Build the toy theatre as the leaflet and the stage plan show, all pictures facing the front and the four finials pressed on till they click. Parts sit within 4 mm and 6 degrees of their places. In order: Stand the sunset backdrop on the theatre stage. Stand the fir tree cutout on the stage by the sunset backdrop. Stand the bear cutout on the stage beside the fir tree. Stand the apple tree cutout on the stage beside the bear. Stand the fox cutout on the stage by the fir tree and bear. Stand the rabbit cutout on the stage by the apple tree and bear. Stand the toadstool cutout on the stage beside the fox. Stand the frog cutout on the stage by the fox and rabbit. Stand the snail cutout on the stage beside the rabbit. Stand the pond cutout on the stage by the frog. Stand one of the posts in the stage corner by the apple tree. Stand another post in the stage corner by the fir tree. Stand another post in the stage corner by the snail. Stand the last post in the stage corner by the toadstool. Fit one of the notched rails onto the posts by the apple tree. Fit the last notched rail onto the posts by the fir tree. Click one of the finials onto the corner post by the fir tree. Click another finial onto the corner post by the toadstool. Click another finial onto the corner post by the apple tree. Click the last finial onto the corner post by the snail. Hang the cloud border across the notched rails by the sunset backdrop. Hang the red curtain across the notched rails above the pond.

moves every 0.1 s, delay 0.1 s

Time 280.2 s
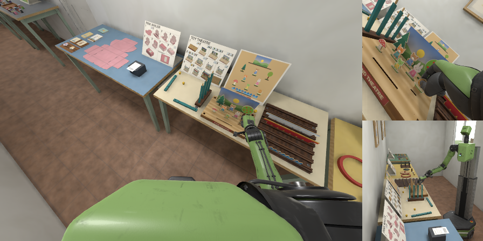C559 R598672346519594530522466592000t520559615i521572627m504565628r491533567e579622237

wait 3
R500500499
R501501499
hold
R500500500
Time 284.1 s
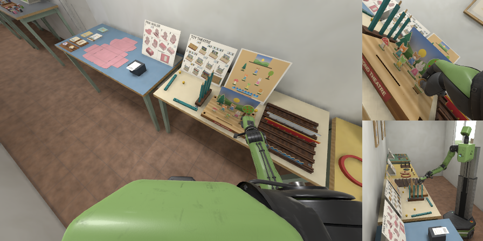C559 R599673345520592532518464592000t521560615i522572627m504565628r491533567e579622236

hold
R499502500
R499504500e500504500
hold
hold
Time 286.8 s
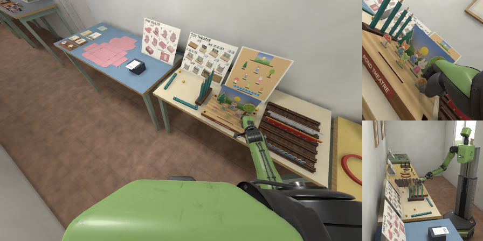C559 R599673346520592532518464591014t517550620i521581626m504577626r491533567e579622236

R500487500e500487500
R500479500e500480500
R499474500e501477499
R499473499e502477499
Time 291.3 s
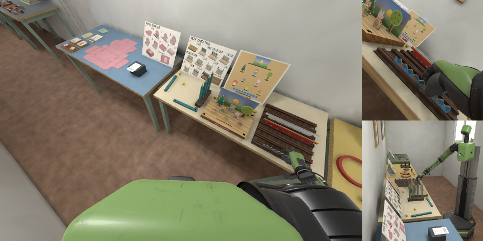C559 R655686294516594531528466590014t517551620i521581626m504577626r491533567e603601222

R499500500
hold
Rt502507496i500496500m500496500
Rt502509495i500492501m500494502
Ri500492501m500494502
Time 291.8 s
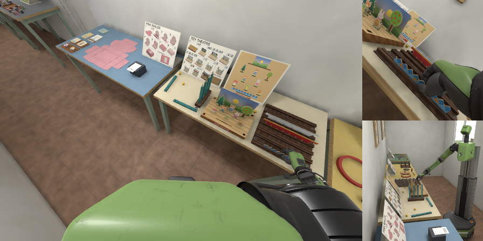C559 R655686294516594531528466590009t518554619i521579626m504576626r491533567e603602222

Rt502507495i500492500m500493501
Rt502509493i500490499m500491499
Rt502511492i500490499m500491499
Rt501511492i500490499m500491498
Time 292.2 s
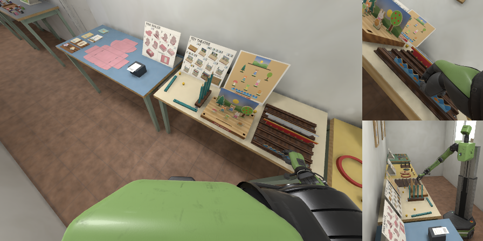C559 R655687294516594531528466590000t520558615i522571626m504567627r491533567e603602222

Rt501513492i499490499m500490498
Rt500514491i499490498m500490497
Rt500515491
Rt499515492m501491497
Rt498513494
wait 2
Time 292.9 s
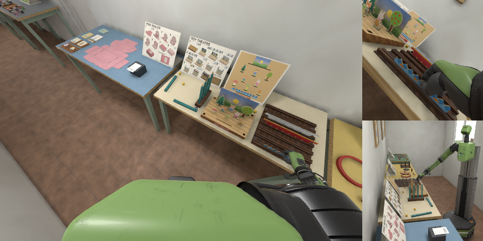C559 R655686294516594531528466590000t519559617i521571627m503565628r491533567e603602222

R500497501e500497500
R500490501e500490500
R500481501e501481500
R500473500e502474499
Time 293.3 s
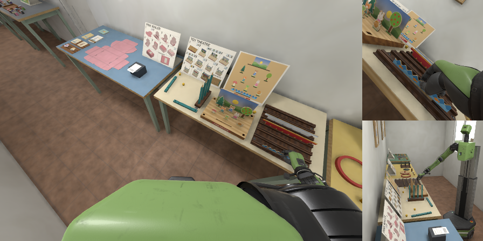C559 R654687294516594531528466590000t519558618i521571627m503565628r491533567e602603221

R500469500e504471498
R499472499e502473498
R499476499e500477500
R499482499501501500500e496482503
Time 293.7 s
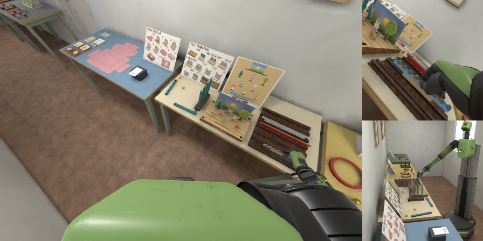C559 R655685295516594530528466590000t519559617i521571627m503565628r491533567e604601221

R499490500e496491503
R499497500
hold
hold
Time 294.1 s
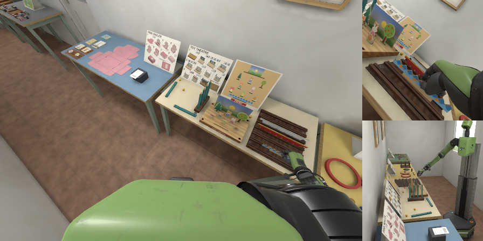C559 R655687294516594531528466589000t519559617i521571627m503565628r491533567e603602222

hold
R502488500502496500500
R505476500504492501500
R508462501504488502500
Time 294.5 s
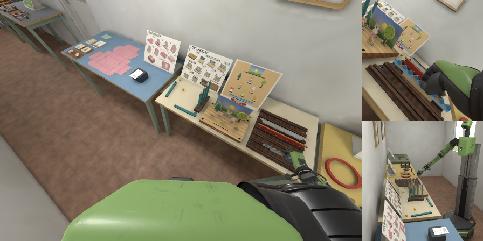C559 R655684294514593533525464590000t519559617i521571627m503565628r491533567e603601221

R508454501504484503500
R507448501503482503500
R506448501501482504500
R504449502499482504500
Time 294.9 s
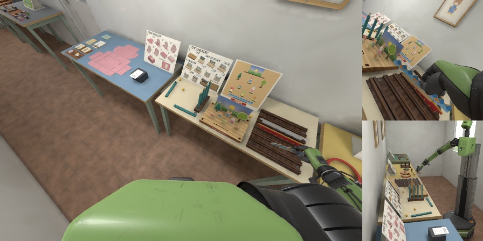C559 R658665295503592539506460592000t519559617i521571627m503565628r491533567e612588221

R502451503497483504500
R500458503496485503500
R500466503496488503500
R499476502497492502500
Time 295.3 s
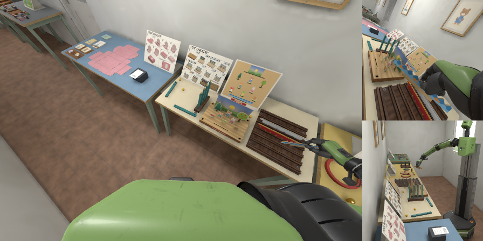C559 R659646296490593535487464592000t519559617i521571627m503565628r491533567e620572225

R499484501498495501500
R499491501499497501500
R500494500499498500500
R500497500
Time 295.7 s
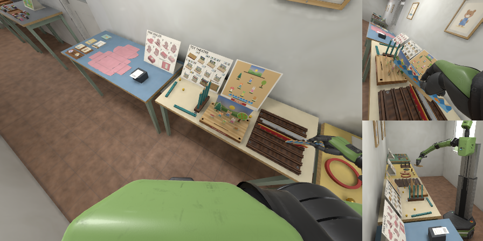C559 R659640297486594531481466592000t519559617i521571627m503565628r491533567e622566228

R500498500
hold
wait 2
B500500503
B500500512
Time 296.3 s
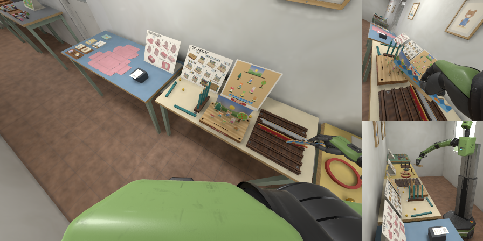C559 R659640297486594531480467592000t519559617i521571627m503565628r491533567e622565228

R499499501 B500500525
B500500540
R498499503 B500500552
B500500562
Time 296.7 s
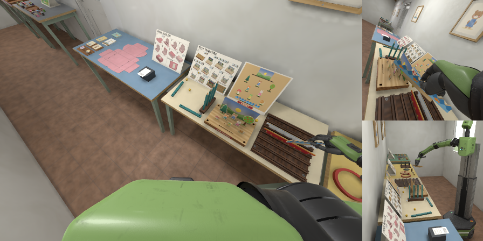C559 R659639297486594531480467592000t519559617i521571627m503565628r491533567e622565226

B500500570
R499499500 B500500576
B500500578
R499499501500500500500 B500500579
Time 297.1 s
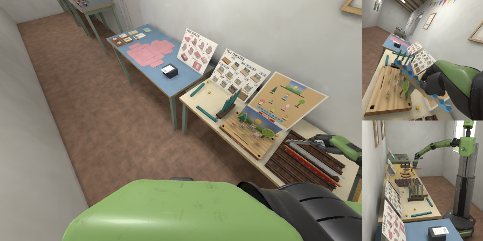C559 R658639297485594531480467592000t519559617i521571627m503565628r491533567e622565225

B500500578
R499500500 B500500573
B500500565
B500500556
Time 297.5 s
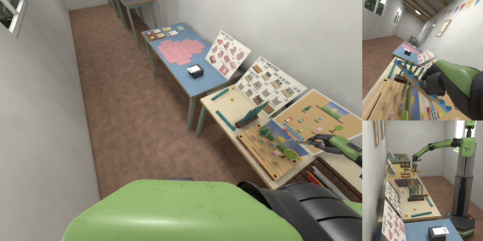C559 R658639297485594531480467592000t519559617i521571627m503565628r491533567e622565225

B500500545
R500499498 B500500531
R501500498 B500500517
R501500498 B502500506
